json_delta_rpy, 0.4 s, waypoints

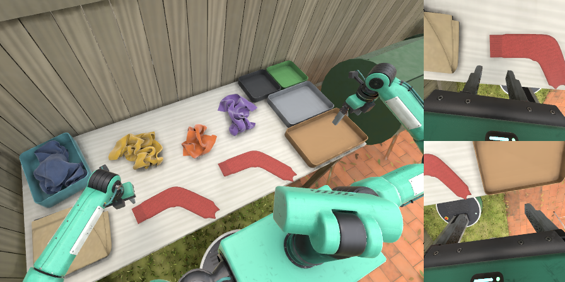R 353 -536 353, 0 0 -100, 0 -100 0, 110. L 460 389 196, 0 0 -100, -8 -100 0, 45. Base. Camera 87 221 1067, 47 -25 -85, -44 -90 2

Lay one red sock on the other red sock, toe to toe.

{"right": {"position": {"x": -0.1, "y": -0.1, "z": 0.0}}, "left": {"position": {"x": -5.3, "y": 22.6, "z": -13.7}, "rotation": {"roll": 0.2, "pitch": 0.0, "yaw": 0.0}}, "base": {"forward": -0.2, "left": -0.3, "turn_left": 0.0}}
